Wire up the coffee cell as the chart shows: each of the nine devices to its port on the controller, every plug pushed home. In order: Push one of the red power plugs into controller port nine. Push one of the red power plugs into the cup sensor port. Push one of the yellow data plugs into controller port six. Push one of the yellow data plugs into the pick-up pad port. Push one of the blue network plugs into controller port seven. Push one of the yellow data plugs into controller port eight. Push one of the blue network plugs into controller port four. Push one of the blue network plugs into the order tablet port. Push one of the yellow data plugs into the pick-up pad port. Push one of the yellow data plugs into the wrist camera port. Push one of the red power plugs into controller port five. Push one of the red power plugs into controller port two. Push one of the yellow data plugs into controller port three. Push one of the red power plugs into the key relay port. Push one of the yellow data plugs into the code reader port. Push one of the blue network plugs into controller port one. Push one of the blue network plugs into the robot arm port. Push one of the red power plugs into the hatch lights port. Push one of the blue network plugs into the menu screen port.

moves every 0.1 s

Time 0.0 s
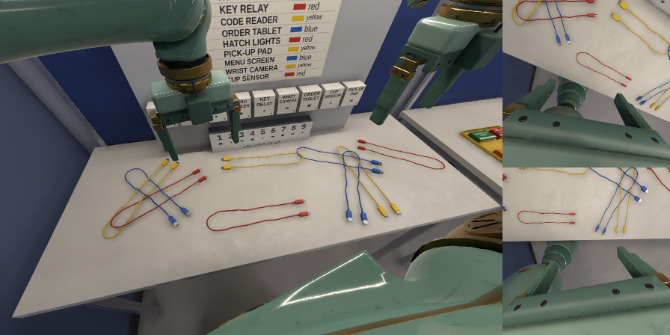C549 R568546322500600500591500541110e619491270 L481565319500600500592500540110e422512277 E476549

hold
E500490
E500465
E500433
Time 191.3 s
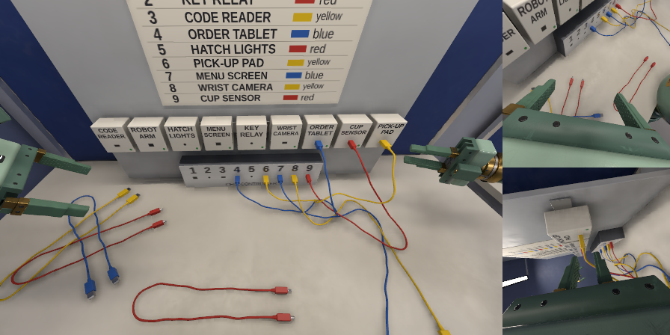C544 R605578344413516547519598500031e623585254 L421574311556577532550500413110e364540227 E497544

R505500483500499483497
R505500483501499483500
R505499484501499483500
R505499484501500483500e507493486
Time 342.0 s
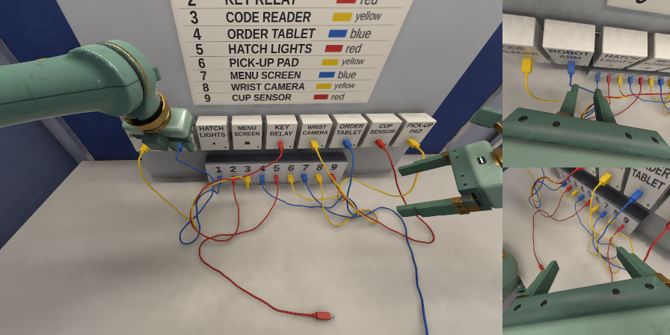C544 R578574311445577533551500586108e641548231 L464571339507588548599501483029e393527285 E497544

L532506474500519499500
L532506474500518499500
L532507474501518500500
L532506474501518500500
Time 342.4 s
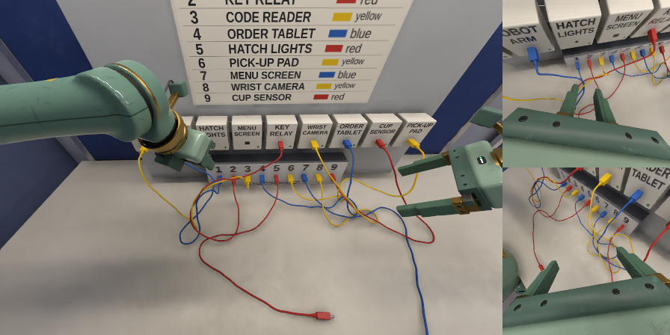C544 R578574311445577533551500586108e641548231 L478573328520587545590501457029e396530288 E497544

L532506473500519499500
L532506473500519499500
L530507475501518499500
L530508475500518499504
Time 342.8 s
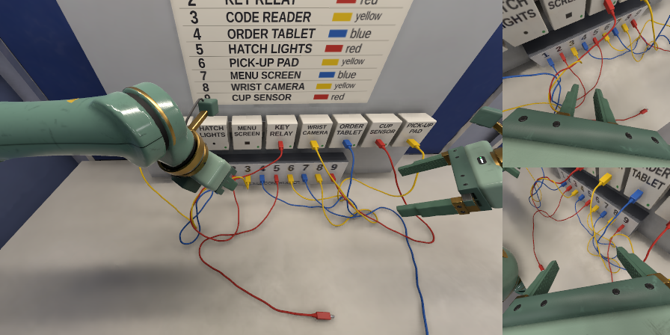C544 R578574311445577533551500586108e641548231 L492576317532587538576501435029e401533292 E497544

L528510477500518499500
L525513479500518499500
L524514480500519499497
L524515480500519500500
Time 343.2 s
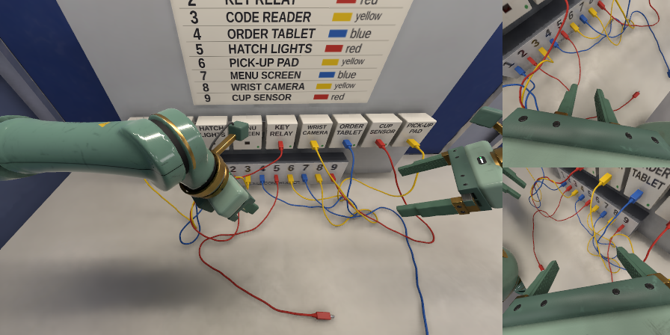C544 R578574311445577533551500586108e641548231 L503582308542586528555500416030e407539295 E497544

L523515481500518500500
L522516480500518500500
L522515480500518499500
L521515480500518499500
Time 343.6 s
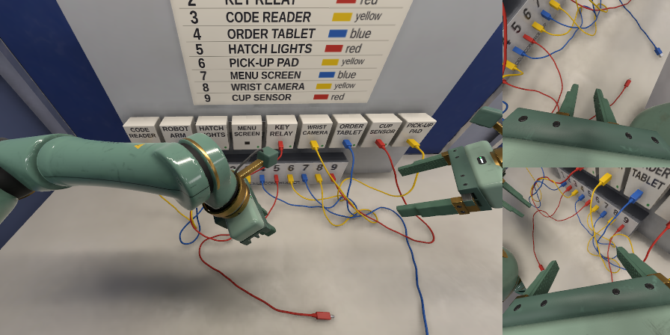C544 R578574311445577533551500586108e641548231 L512589299548586516531500405030e413547298 E497544

L521515480500518500500
L521515480500518500505
L522515480500518500500
L522516480500519500500e521521502
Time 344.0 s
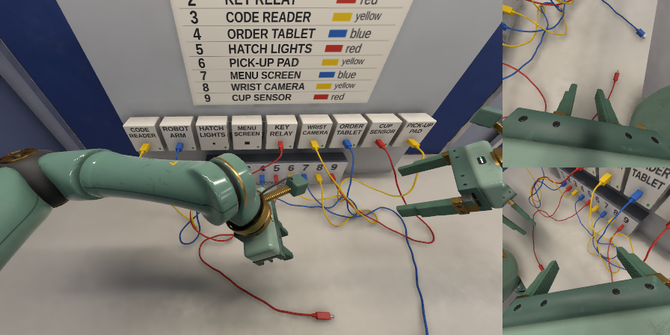C544 R578574311445577533551500586108e641548231 L522596291550586502503500400035e422554300 E497544

L520516480500518500497
L518517479500516499500
L516518478500514499500
L515518477500512500500
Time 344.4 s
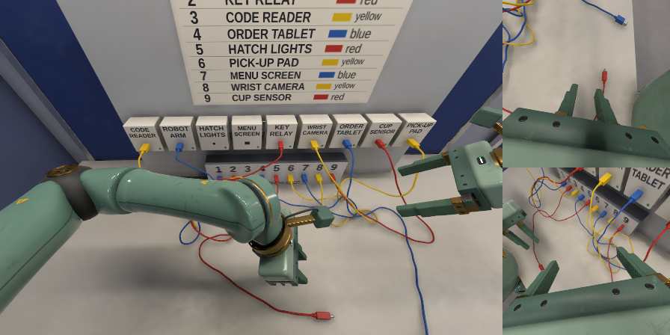C544 R578574311445577533551500586108e641548231 L529604282550586490480500402032e430562300 E497544

L513518476500510500500
L512520476500509500500
L510518478500507500500
L508515481500506500500
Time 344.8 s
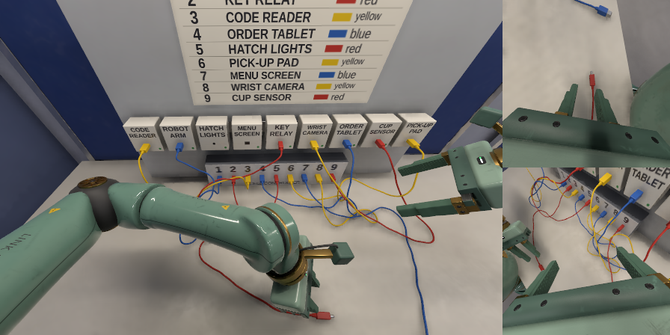C544 R578574311445577533551500586108e641548231 L534612272548586484468500405032e437568299 E497544

L505511486500504500500
L503506491500503499500
L501503496
L500501499500500500500
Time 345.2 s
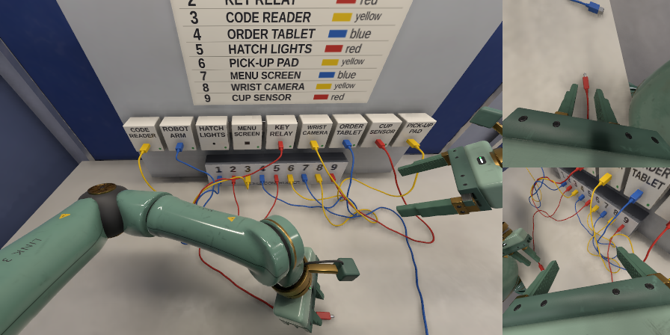C544 R578574311445577533551500586108e641548231 L535614269548586482464500407032e440571297 E497544

hold
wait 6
L501502499
L503504498
L505508497
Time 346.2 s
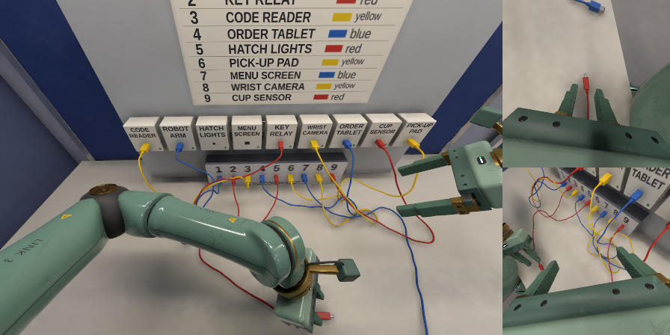C544 R578574311445577533551500586108e641548231 L536615269547586482465500406032e440572297 E497544

L506511497
L507514497501500500500
L507514497
L505512496
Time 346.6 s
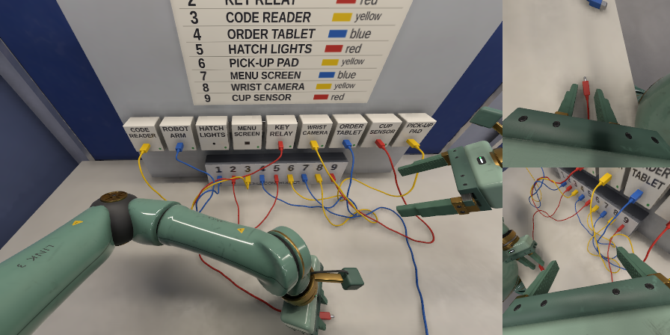C544 R578574311445577533551500586108e641548231 L539621268547586483465501406032e443575296 E497544

L504509497
L503505498500500500500
L502503499
hold
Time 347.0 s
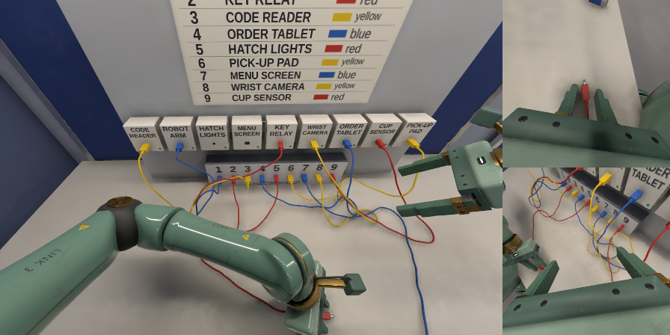C544 R578574311445577533551500586108e641548231 L540624267547586483465500406032e444577295 E497544

hold
hold
L500500500500500500468
hold
hold
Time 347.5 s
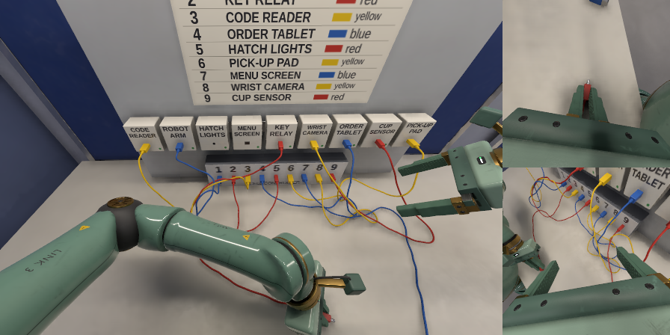C544 R578574311445577533551500586108e641548231 L540624267547586483465500406011e445578294 E497544

hold
hold
hold
L499497501
L498494503500499500500
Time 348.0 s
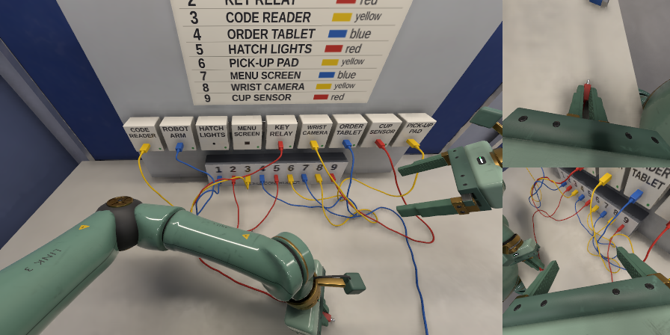C544 R578574311445577533551500586108e641548231 L540623267547586483465500406011e444577295 E497544

L498490505500498500500
L497486508500497500500
L495482511500496501500
L494480512500495501500
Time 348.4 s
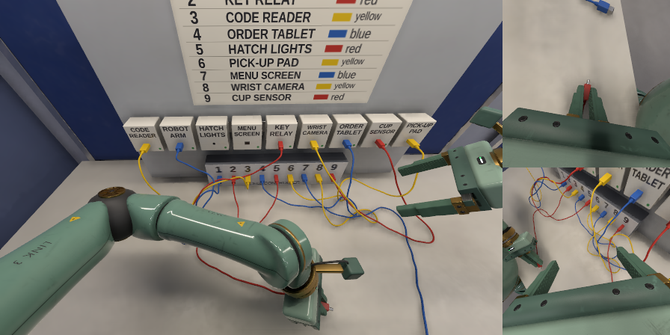C544 R578574311445577533551500586108e641548231 L538617271547587485470500405011e443573297 E497544

L491480513500493500500
L488481513500490500500e486490504
L484482514500486500500
L481481515500484500500
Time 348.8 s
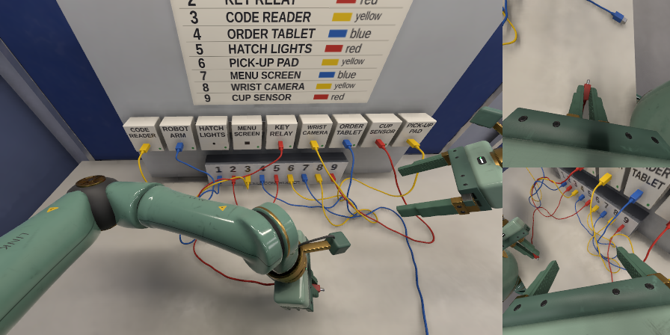C544 R578574311445577533551500586108e641548231 L533609277550587494487500401011e437568299 E497544

L480482515500483500500
L480483515500482500500
L480483515500482501500
L480482515500482501500
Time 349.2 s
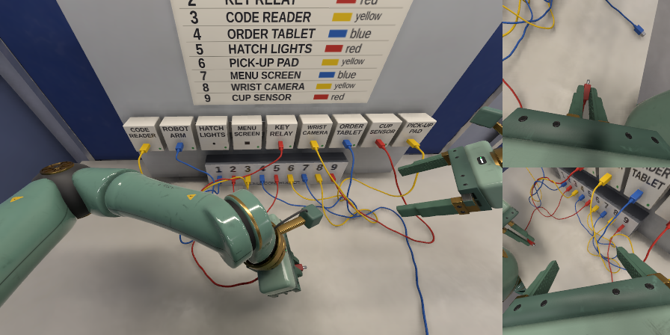C544 R578574311445577533551500586108e641548231 L524601284549587507514500401011e429561300 E497544

L479482515500482500500
L479483514500482500500
L479484514500482500500
L480485515500482501500
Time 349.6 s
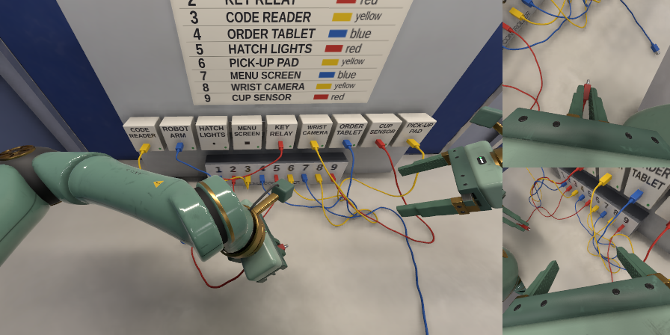C544 R578574311445577533551500586108e641548231 L515594291546587520540500408011e422552300 E497544

L480486516500482501500
L480487515500482500500
L480487515500482500500
L480487515501482501500e490484497
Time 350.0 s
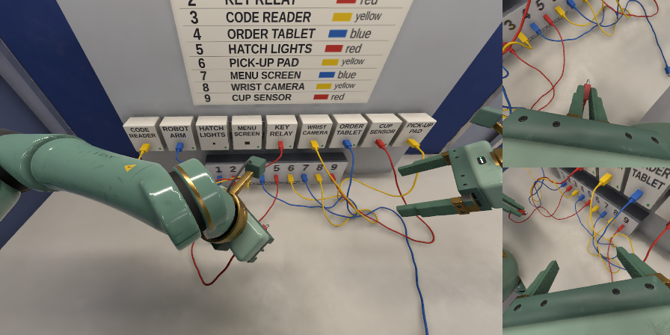C544 R578574311445577533551500586108e641548231 L507588297539587531563500422011e416544299 E497544

L480488515500482501500
L480488515500482500500
L480489515500482500500
L480489515500482500500
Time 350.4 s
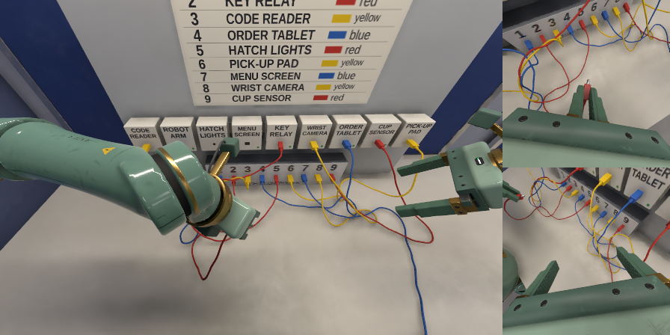C544 R578575311445577533551500586108e641548231 L498584304529587540581500442011e412538298 E497544

L480488515500482500500
L479488517500482501500
L480490520500482501500
L482493523500483500500
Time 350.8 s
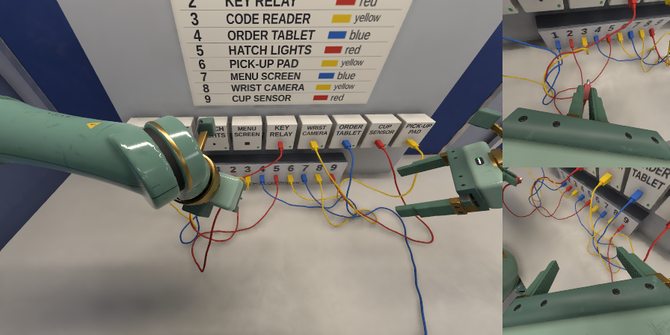C544 R578575311445577533551500586108e641548231 L489580312517587546594500465011e408530296 E497544

L483495528501483500500
L483497531501484501500
L484497532500485501500
L485498532500485500500
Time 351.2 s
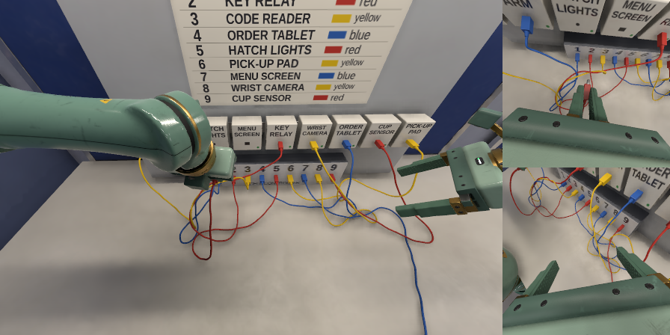C544 R578575311445577533551500586108e641548231 L482578326505587549599501488011e407527294 E497544

L487499530501487500500
L489499528501490500500e502505502
L493499525501494500500
L495500523500496500500
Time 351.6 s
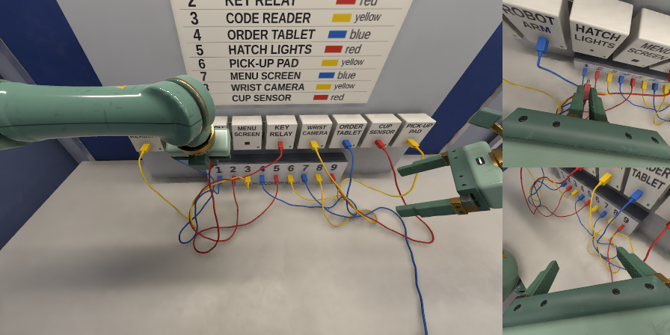C544 R578575311445577533551500586108e641548231 L478578337499587550600501502011e408529295 E497544

L497500521
L498500519
L498501517
L498501515
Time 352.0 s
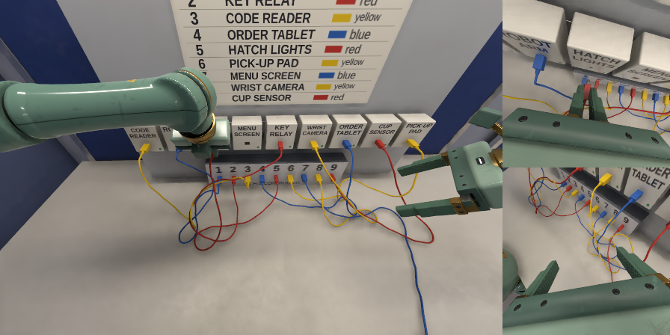C544 R578575311445577533551500586108e641548231 L477579346498587549600501503011e410531296 E497544

L499500510
L500499506
hold
hold
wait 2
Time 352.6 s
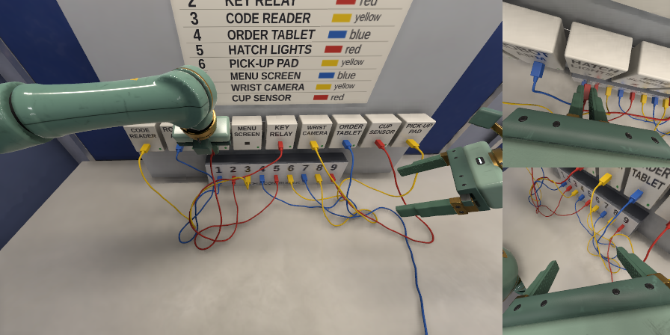C544 R578575311445577533551500586108e641548231 L477579348498587550600501503011e410531296 E497544

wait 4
L500501501
L500502502500500501500
L500501504
L500500506
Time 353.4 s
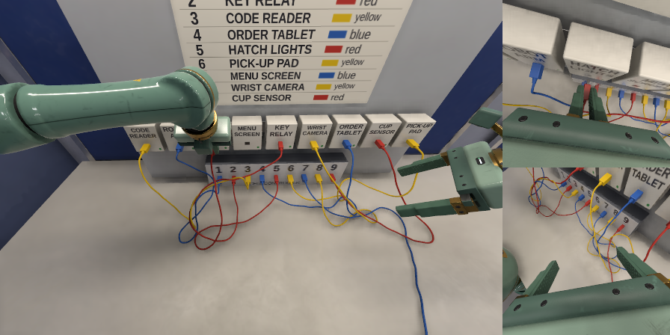C544 R578575311445577533551500586108e641548231 L477579349497587549600502503011e411532297 E497544

L500500506
L500499505
hold
L500499501501500500500
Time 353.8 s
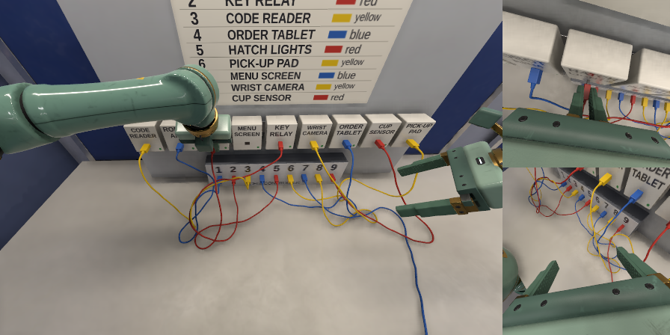C544 R578575311445577533551500586108e641548231 L477579351497587549600502503011e412532297 E497544

hold
hold
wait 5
L500499502
L500499504
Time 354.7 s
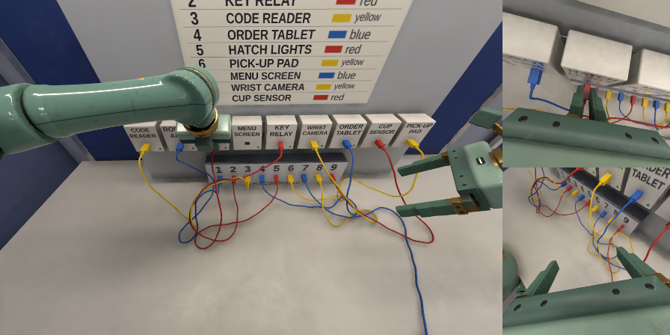C544 R578575311445577533551500586108e641548231 L477580352497587549600502503011e412532297 E497544

L500499504
L500499505
L499499506
L499499507
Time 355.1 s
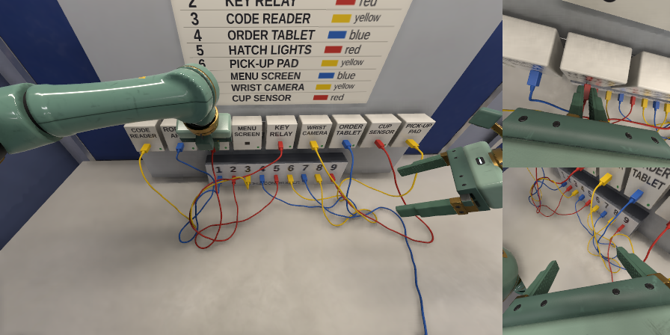C544 R578575311445577533551500586108e641548231 L477580353497587549600502502011e412533298 E497544

L499499507
hold
L499499504
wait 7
L499499503
L499499501
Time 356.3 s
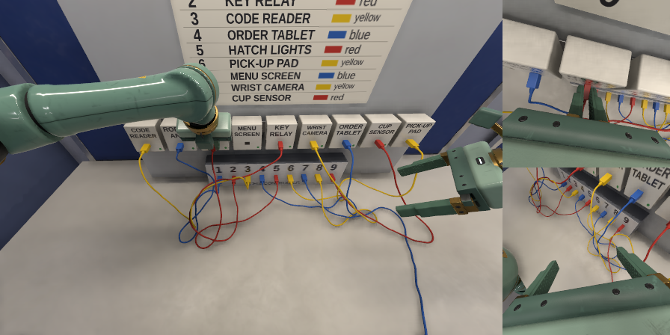C544 R578575311445577533551500586108e641548231 L477580353497587549600502502011e412533298 E497544

L500499499
L500499498
hold
hold
L500499498500500500515
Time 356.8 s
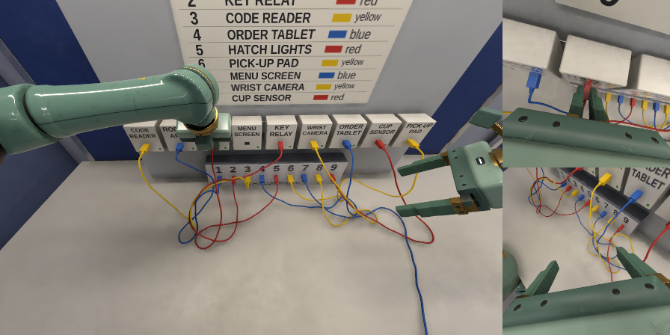C544 R578575311445577533551500586108e641548231 L477580353497587550600502503011e412533297 E497544

hold
hold
hold
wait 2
L500497498
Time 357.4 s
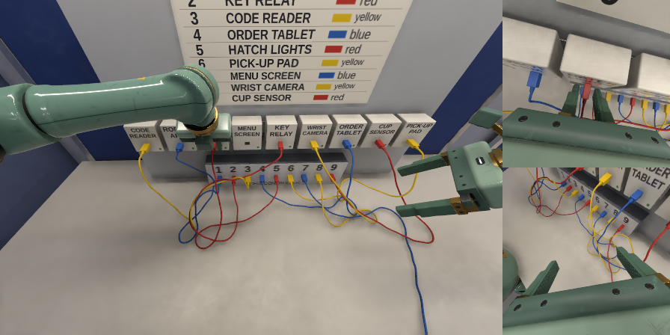C544 R578575311445577533551500586108e641548231 L477579353497587550600502503026e412533297 E497544

L500494496
L500489494
L500486491500500500505
L497484488500502500500
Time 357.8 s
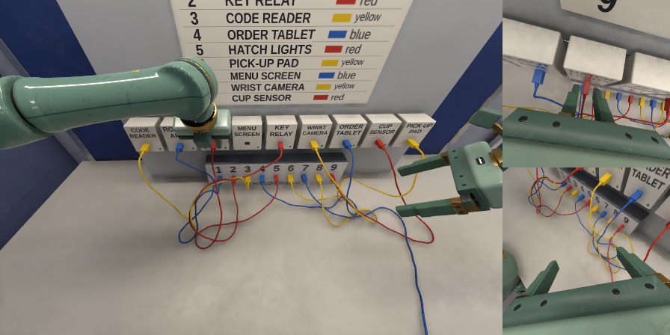C544 R578575311445577533551500586108e641548231 L477576350497587550600502503029e411530297 E497544

L494483486500504500507
L488487483501508500500
L482492482502512500510
L477498481502515499500
